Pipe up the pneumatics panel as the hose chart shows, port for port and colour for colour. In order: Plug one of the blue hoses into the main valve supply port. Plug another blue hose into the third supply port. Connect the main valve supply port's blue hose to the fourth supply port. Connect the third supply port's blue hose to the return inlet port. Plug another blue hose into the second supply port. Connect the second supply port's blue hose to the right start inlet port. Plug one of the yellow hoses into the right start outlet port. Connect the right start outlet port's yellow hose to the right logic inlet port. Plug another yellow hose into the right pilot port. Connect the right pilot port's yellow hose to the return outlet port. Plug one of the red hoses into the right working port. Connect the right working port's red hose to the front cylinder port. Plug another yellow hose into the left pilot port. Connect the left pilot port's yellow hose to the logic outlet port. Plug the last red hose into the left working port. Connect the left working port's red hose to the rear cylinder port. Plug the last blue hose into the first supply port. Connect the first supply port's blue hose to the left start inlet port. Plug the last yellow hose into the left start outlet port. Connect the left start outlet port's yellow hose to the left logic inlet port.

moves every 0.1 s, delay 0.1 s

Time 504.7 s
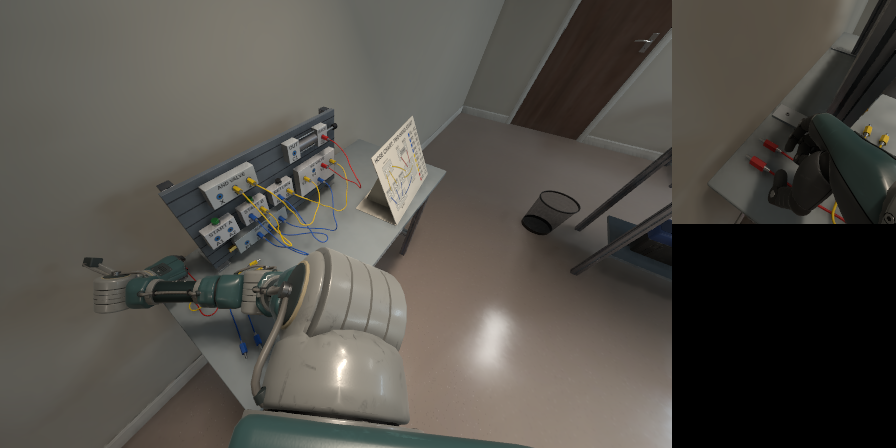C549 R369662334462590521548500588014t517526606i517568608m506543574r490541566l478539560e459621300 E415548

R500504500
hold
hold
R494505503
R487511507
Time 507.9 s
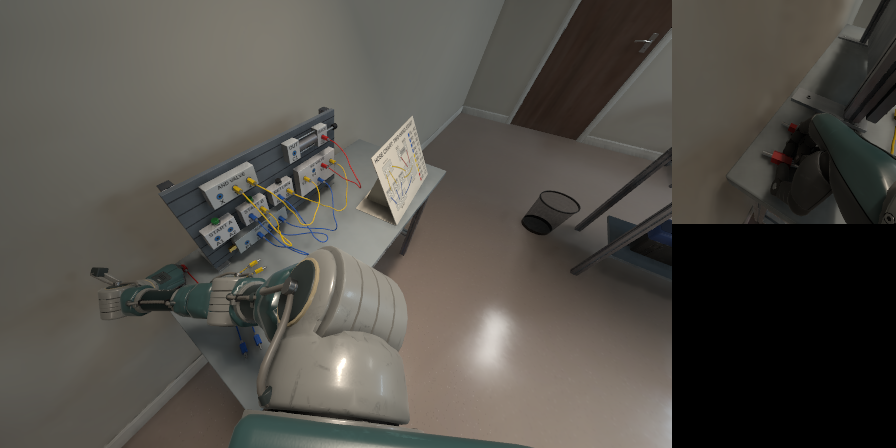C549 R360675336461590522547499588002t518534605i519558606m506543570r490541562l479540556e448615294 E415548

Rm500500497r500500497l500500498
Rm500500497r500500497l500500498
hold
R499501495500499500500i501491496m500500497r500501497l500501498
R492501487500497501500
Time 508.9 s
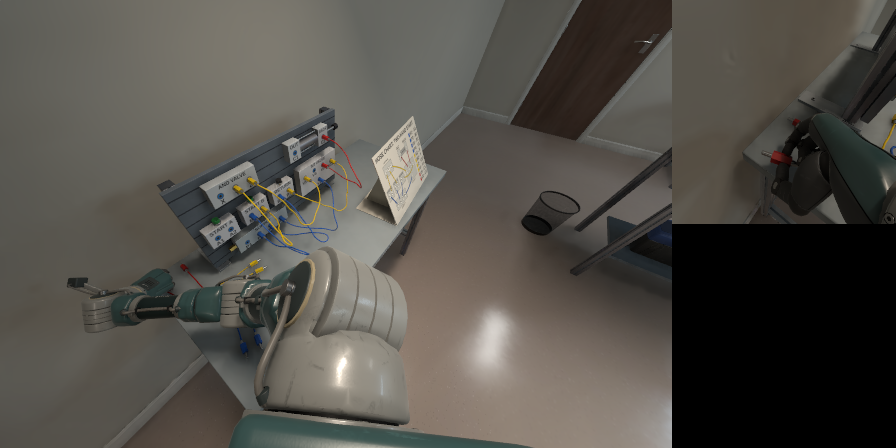C549 R360663325455588517534499594002t518534606i519558607m506544563r490542556l478541551e457620297 E415548

R530446496500491502500t501509495i501490495e533506527
R531445496500491502500e530501527
R532444496501491502500t501511495i501489495e526497527
R533444496501491502500e523495526
R532444497500491502500e519492524
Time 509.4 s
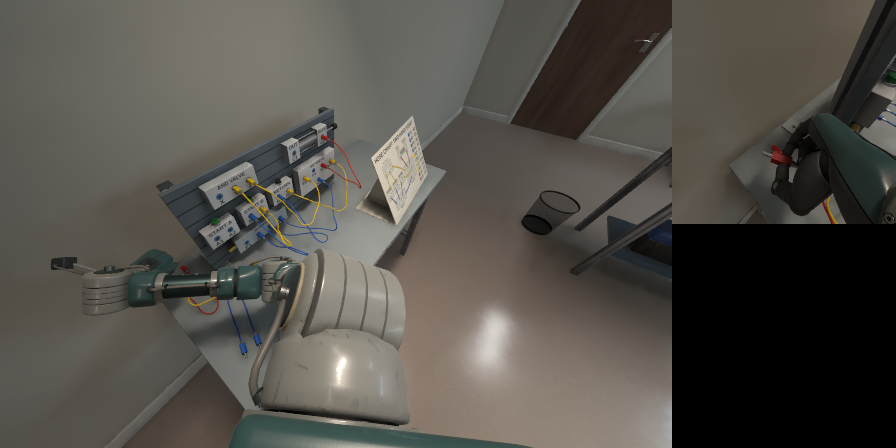C549 R376634323449586510518499598002t517534606i518558607m506545563r490543556l478542551e472621311 E415548

R532444497500492501500e516490523
R532443497501492501500e512488522
R532444496501491502500e510487521
R532445496500491502500e508485520
R530447497500492502500e509467535
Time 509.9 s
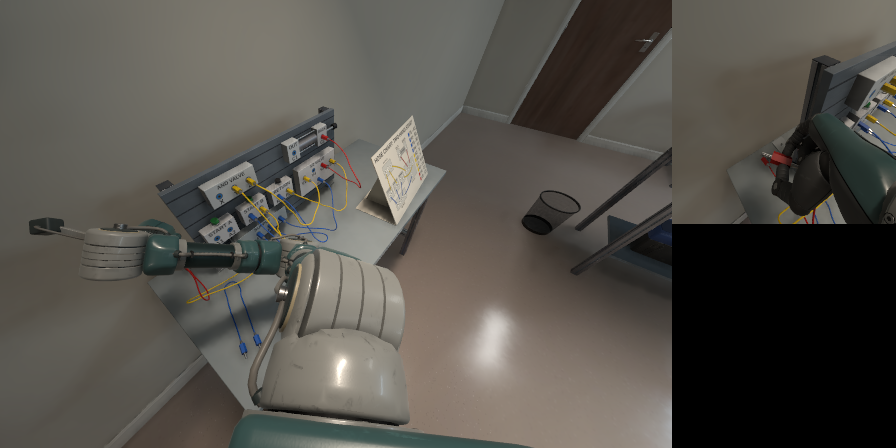C549 R392606321446584502503499600002t517534606i518557607m506545563r490543556l478542551e478615322 E415548

R526453497500493501500e514446550
R524460498500494500500e518441548
R524460497499494501500e519446537
R527452496499492502500e523443532
R530446496500491502500e531435530
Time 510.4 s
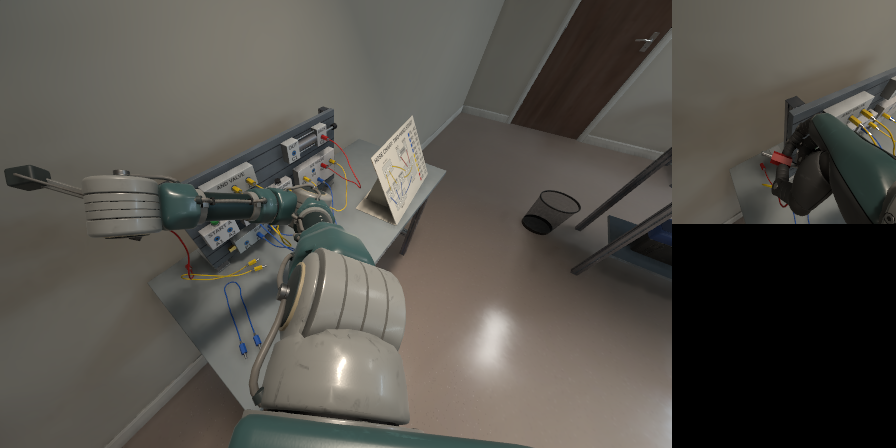C549 R405583320443582495491499600002t517534607i518557607m506545563r490543556l478542551e486587343 E415548

R531446496500492502500t503512494i502491496e539431525
R529449496499492501500e539441516
R524455495499492501500e527465507
R519462495499492502500e512492501
R514471496499492502500t501510494e501511499
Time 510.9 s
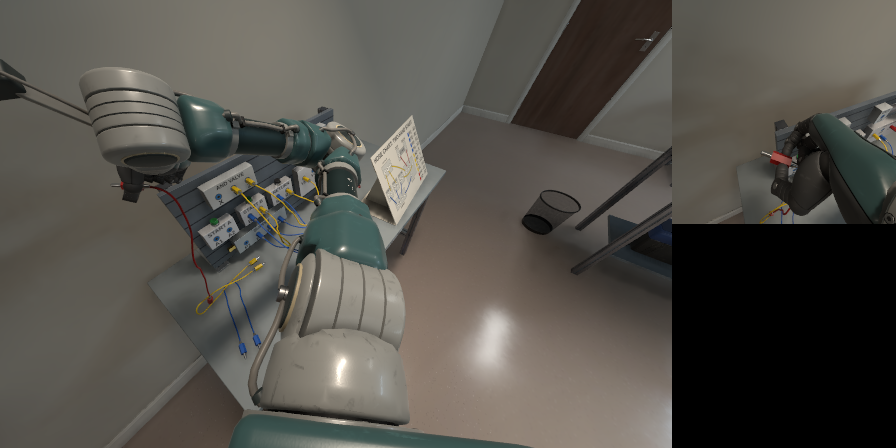C549 R418559319442580487477499597002t518534607i519558608m506545563r490543556l478542551e501563351 E415548

R510480498499493502500t502512493e497517498
R505490499e498513499
R502497499500498501500t501508496i500494498r500501500e499509498
Rt501505497i500496499e500508499
hold
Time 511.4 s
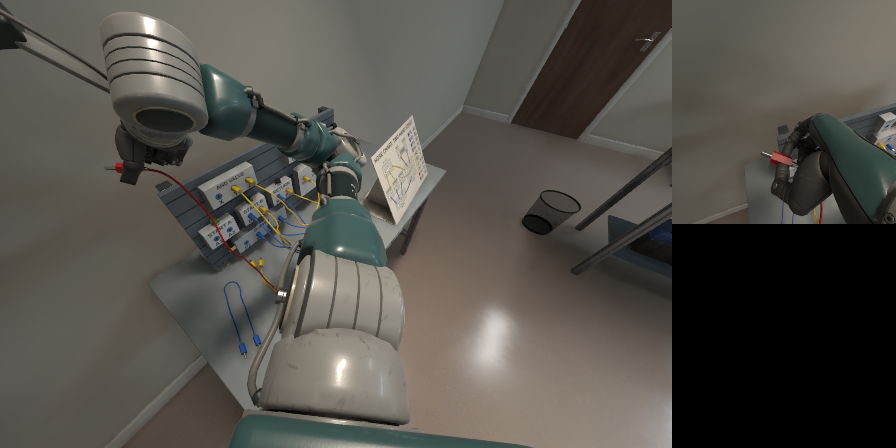C549 R421554318442579482470500595003t518534606i519558608m506545563r490543556l478542551e501567350 E415548

hold
hold
hold
R501499497
hold
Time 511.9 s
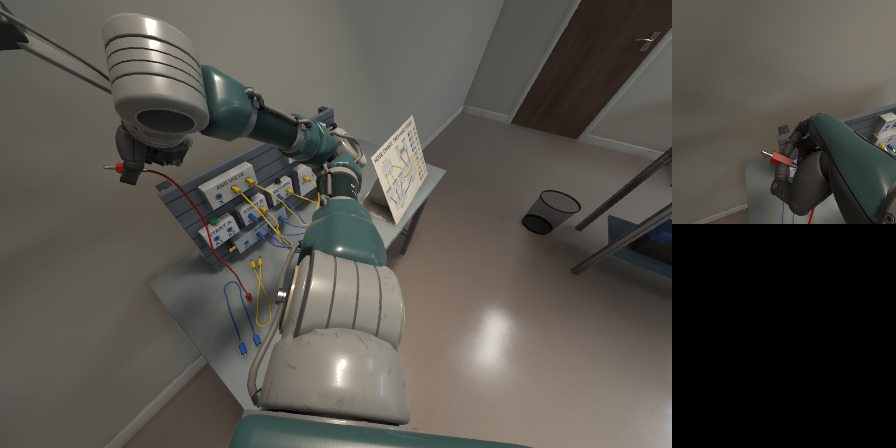C549 R421554318441579482470500595003t518534606i519559609m506545563r490543556l478542551e501567350 E415548

hold
hold
hold
B497501493
B492503479
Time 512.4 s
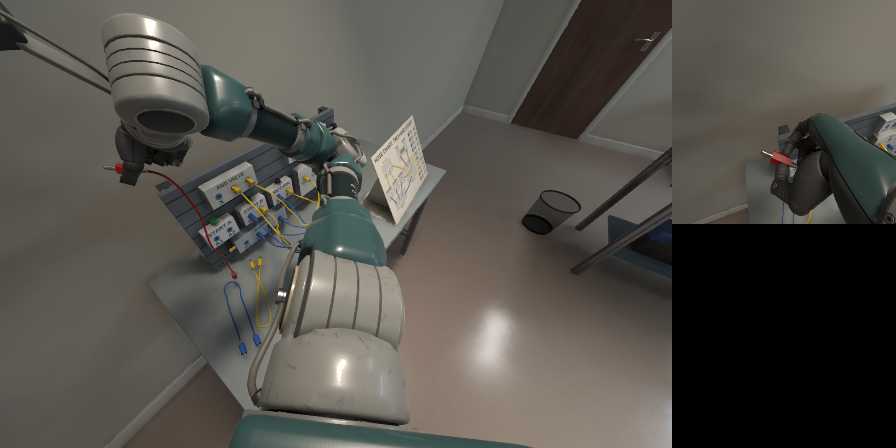C549 R421554318442579482470500595003t518534606i519559609m506545563r490543556l478542551e501566350 E415548

R502498497 B485506462
R504497497 B480508448
B476510437
B474512430
B473513428
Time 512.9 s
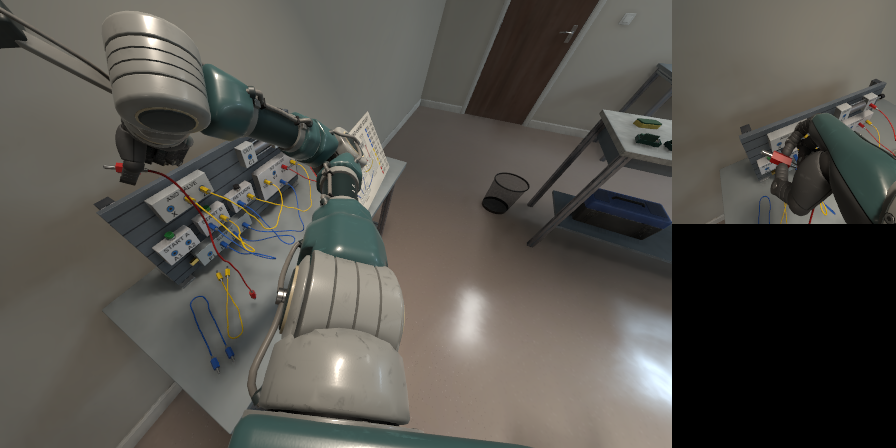C549 R421553318441579482470500595003t518534606i519559609m506545563r490543556l478542551e501566350 E415548

B474512430
Rt500505498i500494497 B476511435
B479509444
B484507457
B490504473
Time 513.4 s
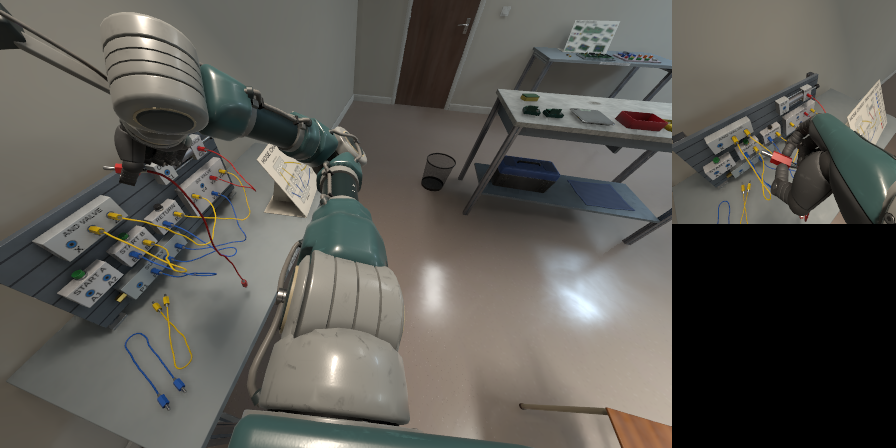C549 R421553318441579482470499595003t518533606i518558608m506545563r490543556l478542551e497566351 E415548

B496502489
hold
hold
hold
hold
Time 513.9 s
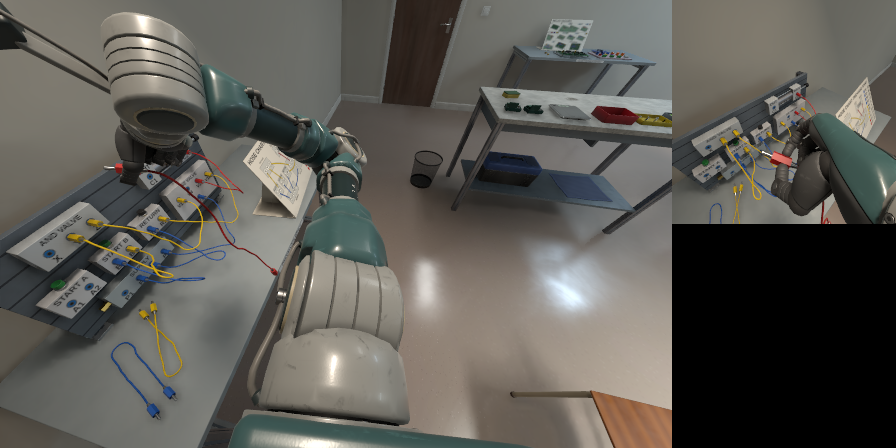C549 R421554318442579482470500595003t518533606i518558608m506545563r490543556l478542551e501566350 E415548

hold
hold
E502500
E517500
E546500
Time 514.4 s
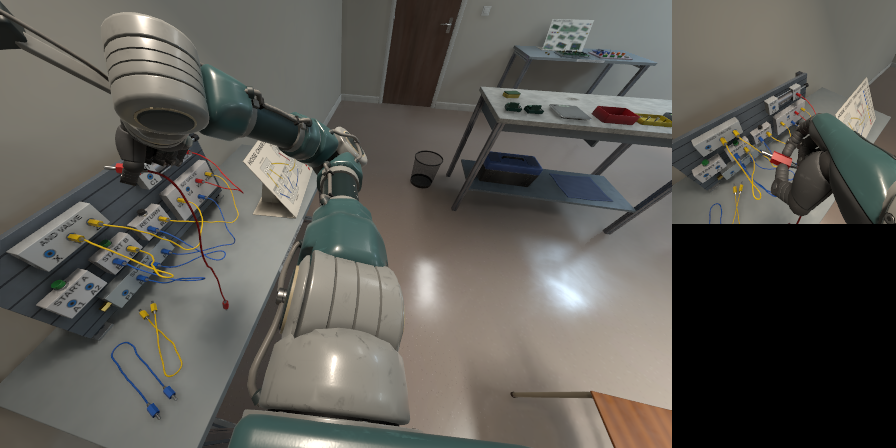C549 R422554319441579483471500596003t518533606i518558608m506545563r490543556l478542551e503566350 E416548

E579500
E603500
E608500
E592500
E560500
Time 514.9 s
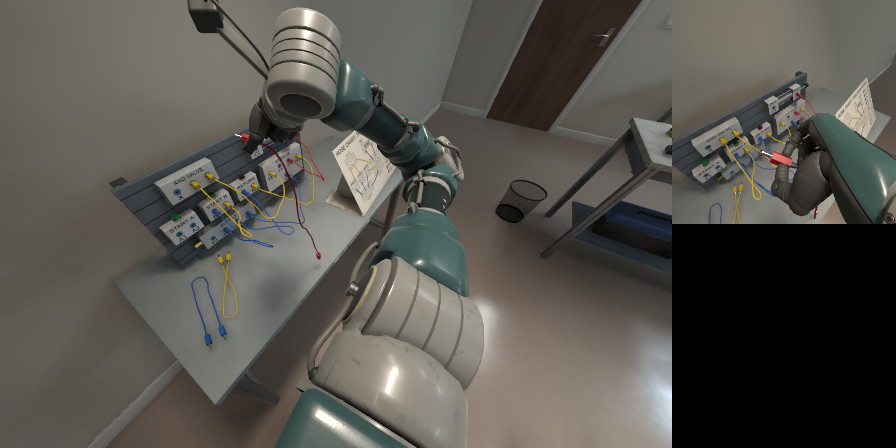C549 R468554343439579509513500599003t518533606i518558608m506545563r490543556l478542551e554566338 E440548

hold
hold
hold
hold
hold
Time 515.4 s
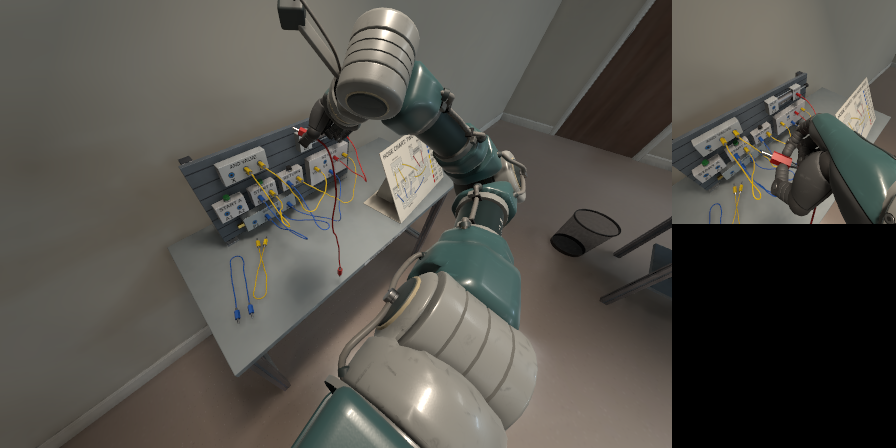C549 R486554347441579518528500596003t518533606i518558608m506545563r490543556l478542551e571566329 E449548

hold
hold
R501501504500494500500e495524499
R502503511500487500500e493540496
R504506517500482500500e495545491
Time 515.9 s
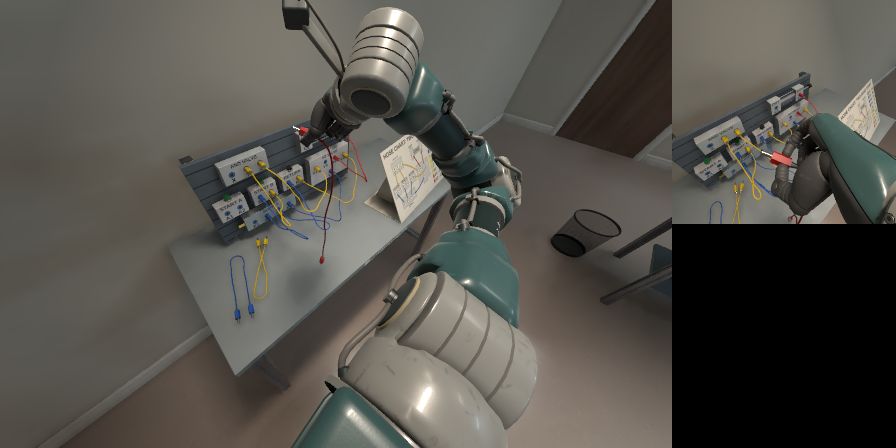C549 R487554349440579512520500598003t518533606i518558608m506545563r490543556l478542551e569573328 E449548

R506506519500479500500e498540488
R506507519500478500500e497535489
R505506518501479501500t501506498i501493496e494527492
R504505517501481501500i501494496
R504504514501484500500t501507497i501493496
